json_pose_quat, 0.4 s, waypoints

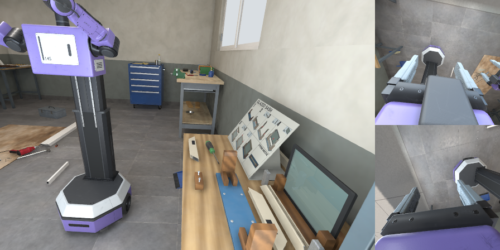R 491 -345 331, 0 0 -100, -100 -1 0, 94. L 585 -7 524, 0 0 -100, 0 -100 0, 94. Base. Camera 1143 694 496, -93 0 -37, -2 100 5
{"right": {"position": [0.491, -0.345, 0.331], "rotation": [0.001, -0.711, 0.703, -0.001], "gripper": 0.094}, "left": {"position": [0.585, -0.007, 0.524], "rotation": [0.001, -1.000, 0.000, 0.000], "gripper": 0.094}, "base": [0.000, 0.000, 0.000]}

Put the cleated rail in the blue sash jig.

{"right": {"position": [0.492, -0.345, 0.330], "rotation": [0.000, -0.711, 0.703, 0.000]}, "left": {"position": [0.586, -0.006, 0.524], "rotation": [0.000, -1.000, 0.000, 0.000]}, "base": [0.004, 0.000, 0.010]}
